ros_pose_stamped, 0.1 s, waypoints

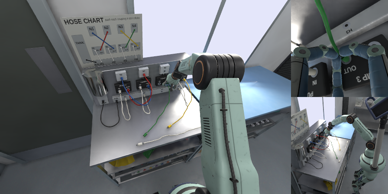R 678 -170 136, 49 1 -87, 75 51 43, 6, tips 0 -11 131, 13 0 132, -8 -2 130. Base. Head -15 45. Camera 47 188 696, 69 -18 -70, -26 -97 0
pose: {position: {x: 0.6783, y: -0.1704, z: 0.1361}, orientation: {x: 0.476, y: 0.842, z: 0.129, w: 0.218}}
gripper: {position: 0.0057}
thumb: {thumb_x: 0.0000, thumb_y: -0.0114, thumb_z: 0.1312}
index: {index_x: 0.0129, index_y: 0.0002, index_z: 0.1318}
middle: {middle_x: -0.0079, middle_y: -0.0021, middle_z: 0.1300}
base: {forward: 0.0000, left: 0.0000, turn_left: 0.000}
head: {pan: -0.262, tilt: 0.784}

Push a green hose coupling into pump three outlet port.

pose: {position: {x: 0.6862, y: -0.1722, z: 0.1330}, orientation: {x: 0.479, y: 0.841, z: 0.127, w: 0.216}}
gripper: {position: 0.0000}
thumb: {thumb_x: 0.0000, thumb_y: -0.0061, thumb_z: 0.1288}
index: {index_x: 0.0014, index_y: 0.0009, index_z: 0.1266}
middle: {middle_x: -0.0018, middle_y: 0.0014, middle_z: 0.1275}
base: {forward: 0.0002, left: 0.0001, turn_left: 0.001}
head: {pan: -0.264, tilt: 0.784}
